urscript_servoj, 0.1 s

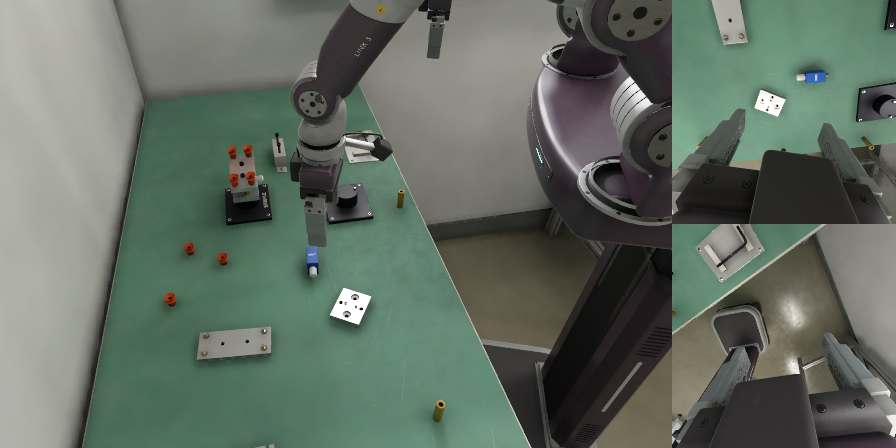R joints 43 20 20 108 0 32 -43, 325 -432 1065, 0 0 -100, 0 -100 0, 94. L joints -3 34 20 92 0 34 3, 479 166 1017, 0 0 -100, 0 -100 0, 94. Torso joints 830. Base. Camera 355 746 1554, 13 -72 -68, -99 -17 -1
servoj([0.7502, 0.3526, 0.3515, 1.8771, 0.0012, 0.5611, -0.7514]) # right
rq_move(0) # right
servoj([-0.0539, 0.5995, 0.3497, 1.6075, -0.0020, 0.5861, 0.0556]) # left
rq_move(0) # left
set_torso([0.830])
set_base([0.000, 0.000, 0.0000])

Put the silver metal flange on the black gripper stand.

servoj([0.7534, 0.3485, 0.3525, 1.8813, 0.0021, 0.5592, -0.7551]) # right
servoj([-0.0541, 0.5931, 0.3520, 1.6143, -0.0017, 0.5816, 0.0555]) # left
set_base([0.051, -0.010, -0.0582])
